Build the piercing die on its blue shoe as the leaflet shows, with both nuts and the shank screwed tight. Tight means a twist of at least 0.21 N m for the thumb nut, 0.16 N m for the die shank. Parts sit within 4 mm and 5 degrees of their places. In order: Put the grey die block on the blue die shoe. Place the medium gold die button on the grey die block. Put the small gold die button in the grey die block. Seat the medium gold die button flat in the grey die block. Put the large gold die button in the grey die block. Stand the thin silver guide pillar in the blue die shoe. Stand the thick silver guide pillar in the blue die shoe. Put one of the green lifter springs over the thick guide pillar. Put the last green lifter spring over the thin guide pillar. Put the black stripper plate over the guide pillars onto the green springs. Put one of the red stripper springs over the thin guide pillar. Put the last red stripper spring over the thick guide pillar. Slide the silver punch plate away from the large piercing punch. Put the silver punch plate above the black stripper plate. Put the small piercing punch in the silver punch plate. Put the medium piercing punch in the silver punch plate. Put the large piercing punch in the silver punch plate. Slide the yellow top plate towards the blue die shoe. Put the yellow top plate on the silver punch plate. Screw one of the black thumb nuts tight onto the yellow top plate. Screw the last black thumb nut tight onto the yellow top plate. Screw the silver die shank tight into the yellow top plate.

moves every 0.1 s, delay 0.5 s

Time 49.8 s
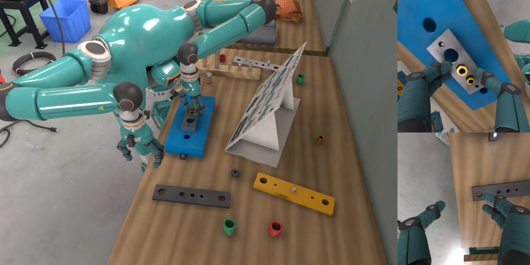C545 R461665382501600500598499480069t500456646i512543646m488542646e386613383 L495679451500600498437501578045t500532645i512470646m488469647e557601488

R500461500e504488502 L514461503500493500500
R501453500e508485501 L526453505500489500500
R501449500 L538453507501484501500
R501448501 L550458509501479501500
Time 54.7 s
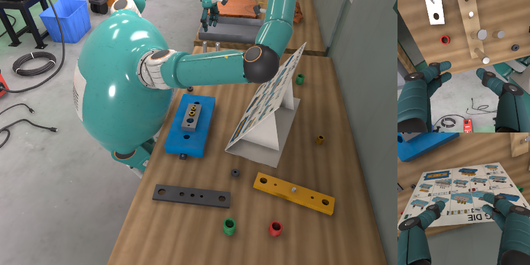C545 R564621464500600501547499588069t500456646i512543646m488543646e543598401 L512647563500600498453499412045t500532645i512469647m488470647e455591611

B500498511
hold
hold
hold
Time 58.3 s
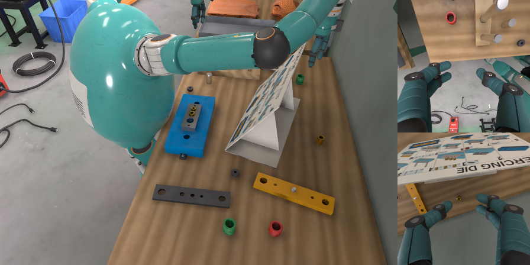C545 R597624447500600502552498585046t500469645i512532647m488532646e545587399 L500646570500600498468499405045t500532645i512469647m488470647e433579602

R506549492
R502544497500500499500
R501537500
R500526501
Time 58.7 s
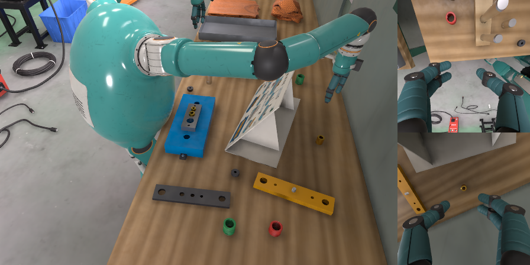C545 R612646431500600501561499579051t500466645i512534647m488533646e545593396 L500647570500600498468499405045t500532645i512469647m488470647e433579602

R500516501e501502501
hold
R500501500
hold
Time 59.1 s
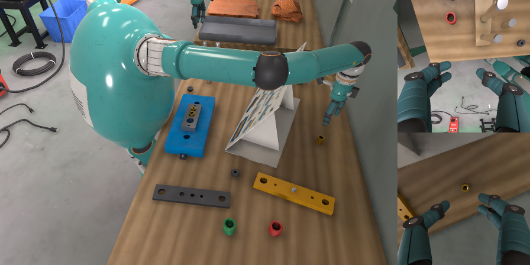C545 R615666427501600501563499578051t500466645i512534647m488533646e546600396 L500647570500600498468499405045t500532645i512469647m488470647e433579602

hold
hold
Re500495502
Re500491503
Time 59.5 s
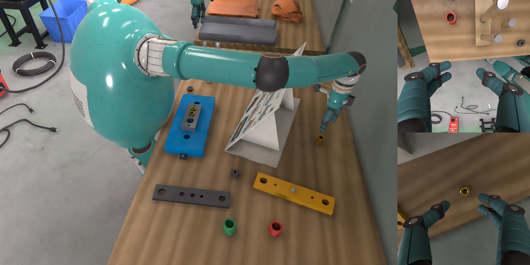C545 R615672428501600501563498578051t500466645i512534647m488533646e547602396 L500647570500600498468498405045t500532645i512469647m488470647e433579602

R500499501e500489504
Re500491504
Re499489504
Re500489506
R500500500e501490506
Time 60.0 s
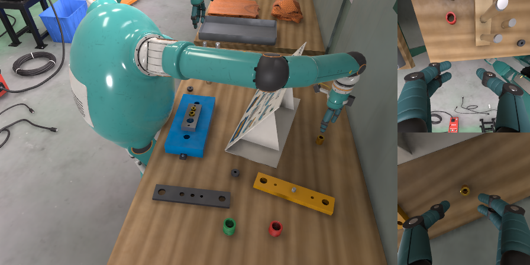C545 R615672428502600501563498578051t500466645i512534647m488533646e547600397 L500646570500600499468499405045t500532645i512469647m488470647e433579602

Re500489506
Re501490507
Re500490506
Re501490508
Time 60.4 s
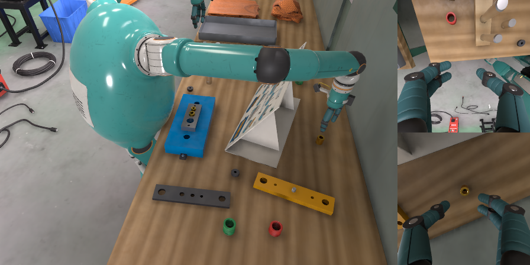C545 R615672428501600501563498578051t500466645i512534647m488533646e547596399 L500647570500600498468499405045t500532645i512469647m488470647e433579602

Re501490508
Re501491508
R500499500
hold
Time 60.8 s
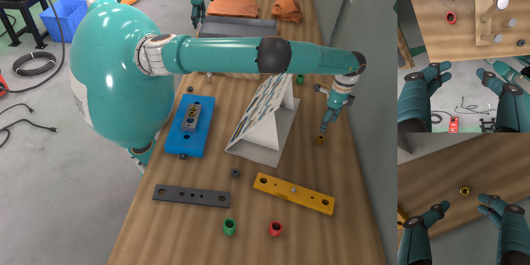C545 R615672428501600502563498578051t500466645i512534647m488533646e547592401 L500647570500600498468499405045t500532645i512469647m488470647e433579602

hold
hold
R500504500t500501500i500498500m500499500
R500508500t500505500i500495500m500495500
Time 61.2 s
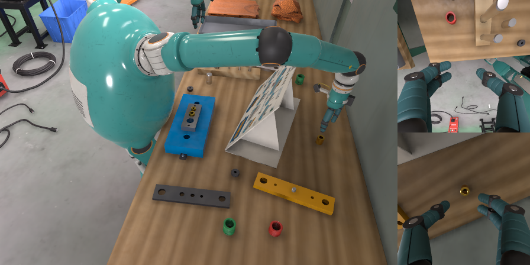C545 R615672428501600501563498578051t500466645i512534647m488533646e548588405 L500647570500600498468498405045t500532645i512469647m488470647e433579602

R500513500i500495500e502508499
R501517500t500505500i500495500m500495500e503513498
R500523500t500504499i500496499e504515499
R500526501t500511497i500491498m500492498e505516501
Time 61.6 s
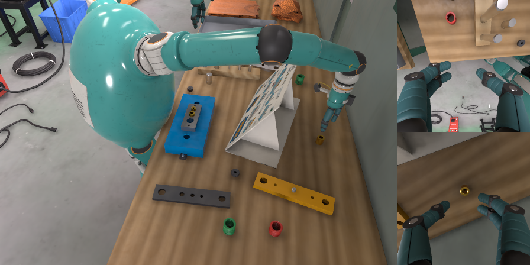C545 R615672428501600501563498578051t500466645i512533647m488533646e548588405 L500647570500600498468499405045t500532645i512469647m488470647e433579602

R500524501t500500501i500499500m500499500e505516501
R500520501t500498501
R500515501i500504501
R500510500
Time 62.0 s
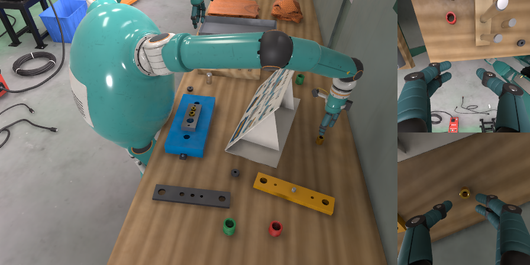C545 R615678428501600501563498578041t500471645i512529647m488529646e549591405 L500647570500600498468499405045t500532645i512469647m488470647e433579602

hold
R500501500
hold
hold
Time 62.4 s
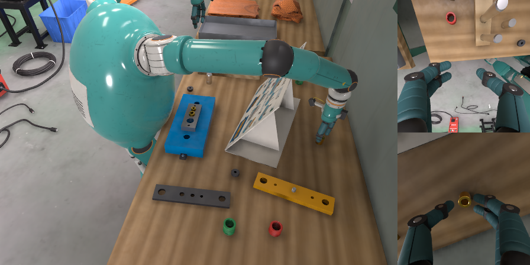C545 R615689428501600501563498578037t500472645i512526647m488527646e551598406 L500647570500600498468499405045t500532645i512469647m488470647e433579602

R500501500t500505500i500495500m500496500
R500503500
Rt500505500i500495500m500496500
Rt500505500i500495500m500496500
Rt500505500i500495500m500496500
Rt500505500i500495500m500496500
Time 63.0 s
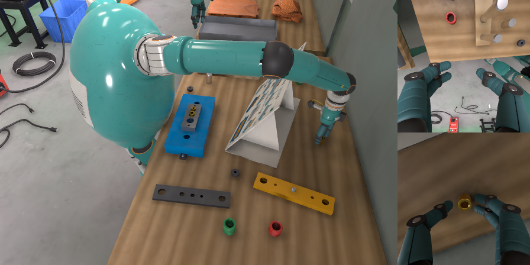C545 R615690428501600501563498578039t500472645i512527647m488527646e551599406 L500647570500600498468499405045t500532645i512469647m488470647e433579602

Rt500505500i500495500m500496500
Rt500505500i500495500m500496500
Rt500499500i500495500m500499500
Rt500503499i500498499m500499500
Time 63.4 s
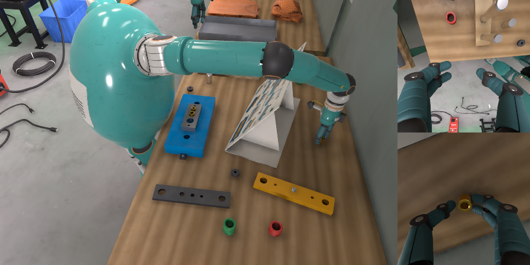C545 R615691428501600501563498578027t500478645i512521647m488522646e551599406 L500647570500600498468499405045t500532645i512469647m488470647e433579602

Rt500506497i500496498m500496498
Rt500509497i500496498m500495498
Rt500507498i500496499m500496499
Ri500496499
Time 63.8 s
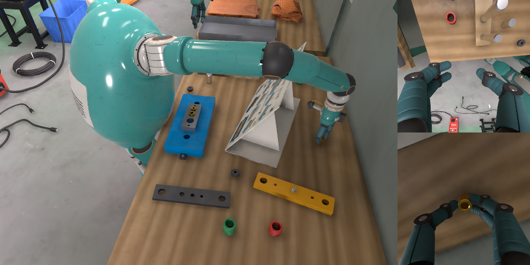C545 R615691428501600501563498578020t500482646i512517647m488519647e551599406 L500647570500600498468499405045t500532645i512469647m488470647e433579602

Rm500496499
Ri500495498
R500499500 L500500501
R500496500m500495498 L499500504500499500500
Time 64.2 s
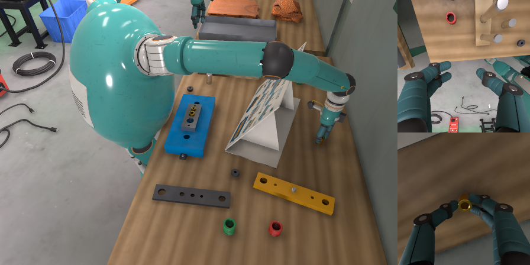C545 R615691428501600501563498578018t500482645i512517647m488519646e551599406 L500647570500600498468499405045t500532645i512469647m488470647e433579602

R500491500t500507497 L497500508500496500500
R500483500 L494500515500493500500
R500476500m500495499 L492500523500490500500
R500472501 L489500531500487500500
R500473501t500508497i500494498m500494498 L487501535500485501500
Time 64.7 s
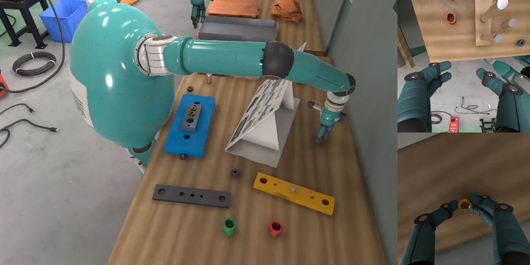C545 R615690428501600501563498578018t500483646i512517646m488519646e551599406 L500647571500600498468499405045t500532645i512469647m488470647e433579602

R500480500500500501500i500493498m500493498 L488501532501486501500
R500489500 L491500526501488500500
R500495500 L494500519500492500500
R500498500 L496500511500495500500
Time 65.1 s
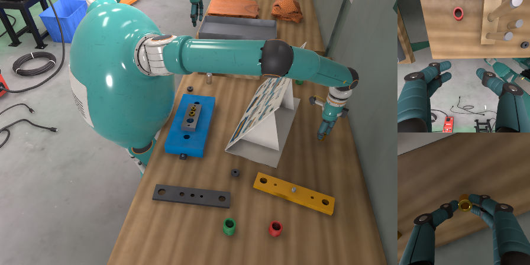C545 R615684428501600501563498578018t500483645i512517646m488519646e550596404 L498646577500600498477499403045t500532645i512469647m488470647e429579604

L498500505
hold
hold
hold
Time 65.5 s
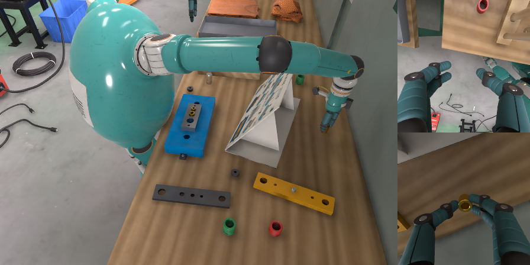C545 R615675428501600501563498578018t500483645i512517646m488519646e548593403 L493647590500600499498499400045t500532645i512469647m488470647e421581606

B499500497
B498500490
B496500479
B493500468
B491500458
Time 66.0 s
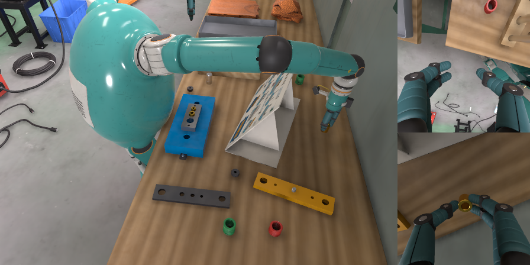C545 R615675428501600501563498578018t500483645i512517646m488519646e548593402 L492647593500600499502499400045t500532645i512469647m488470647e419581607

B489501449
B488501441
B486501434
L500500500 B485501428
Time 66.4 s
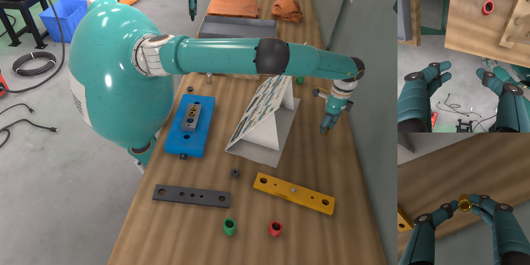C545 R612675423501600501565499576018t500483645i512517646m488519646e545593399 L495647591500600499499499400045t500532645i512469647m488470647e422581607

B484501424
B484501422
B483501421
B484501422
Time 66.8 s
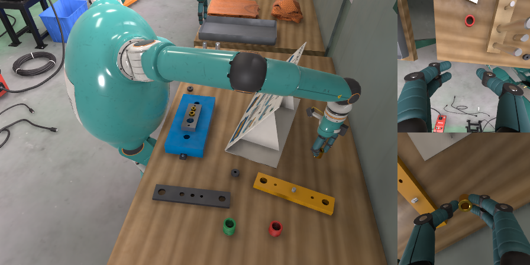C545 R598675395501600501576498565018t500483645i512517646m488519646e528593381 L507647579500600499484499401045t500532645i512469647m488470647e437581605

B484501424
B485501428
B486501434
B488501441
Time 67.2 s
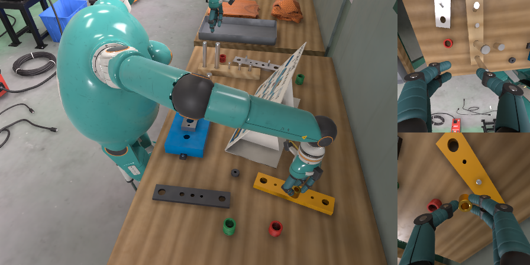C545 R568675357501600501588498547018t500483645i512516646m488519646e497593360 L521647557499600499462499407045t500532645i512469647m488470647e460581599

B489501449
B491500457
B493500468
B496500479
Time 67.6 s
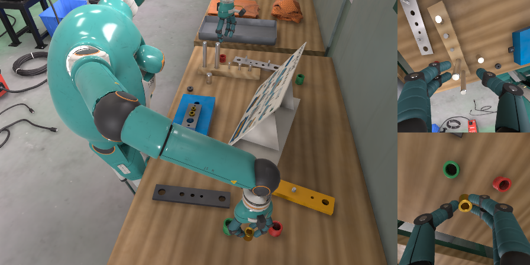C545 R526675325502600501597498523018t500483645i512516646m488519646e454593344 L531647530499600499440499420045t500532645i512469647m488470647e484581584

B498500490
hold
hold
hold
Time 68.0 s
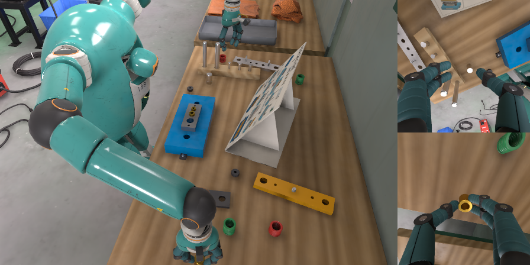C545 R500675312502600501600498509018t500483645i512516646m488519646e435593342 L533647515499600499430499429045t500532645i512469647m488470647e492581576

hold
R500495504
R500490510
R500483520
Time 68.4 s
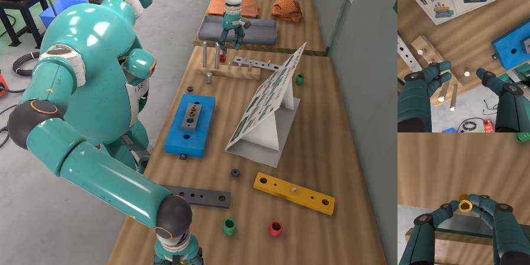C545 R493675309502600501600498505018t500483645i512516646m488519646e429593341 L534647510499600499427499432045t500532645i512469647m488470647e495581574

R501478529
R501481540
R501489550
R501495557e493492501
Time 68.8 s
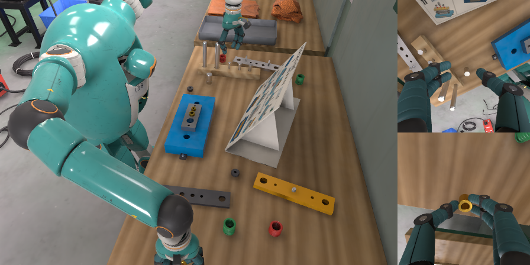C545 R493674310501600500600499505018t500483645i512516646m488519646e429593341 L534647510499600499427499432045t500532645i512469647m488470647e495581574

R501498561e499490503
R500500563
R501499564
R501500564
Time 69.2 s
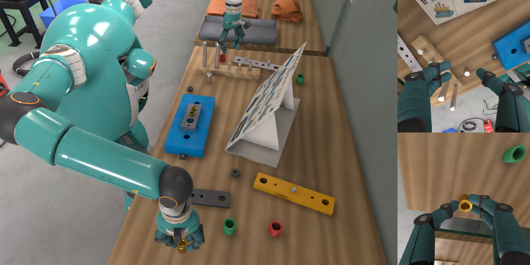C545 R493666325502600500600498505018t500483645i512516646m488519646e422587341 L534647510499600499427499432045t500532645i512469647m488470647e495581574

R501500564
R501500563e524491510
R501499564e530487515
R500499564e533488518
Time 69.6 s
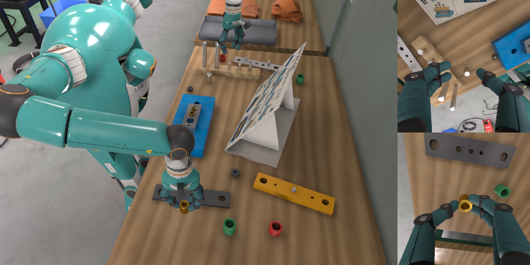C545 R493665352501600500600499506018t500483645i512516646m488519646e423584342 L534647510499600499427499432045t500532645i512469647m488470647e495581574

R500500564e537491521
R501500564e539489526
R501501564e541490531
R501499563e539491534
